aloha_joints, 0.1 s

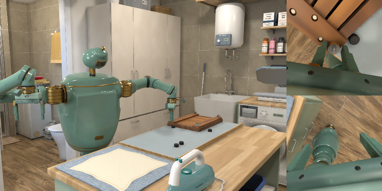R joints 99 102 -59 133 -127 147 -173, 267 -420 212, 0 0 -100, -50 -87 0, 110. L joints 89 119 -87 125 121 -98 79, 239 531 62, 0 0 -100, 69 -73 0, 33. Torso joints 288. Base. Camera 1597 -693 497, -80 58 -14, 58 81 0
[1.550, 2.085, -1.524, 2.176, 2.104, -1.716, 1.376, 0.30, 1.736, 1.779, -1.028, 2.328, -2.211, 2.561, -3.023, 1.00, 0.288, 0.000, 0.000, 0.000]

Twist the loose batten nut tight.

[1.532, 2.090, -1.511, 2.174, 2.109, -1.697, 1.447, 0.00, 1.736, 1.780, -1.028, 2.328, -2.210, 2.560, -3.024, 1.00, 0.288, 0.000, 0.000, 0.000]
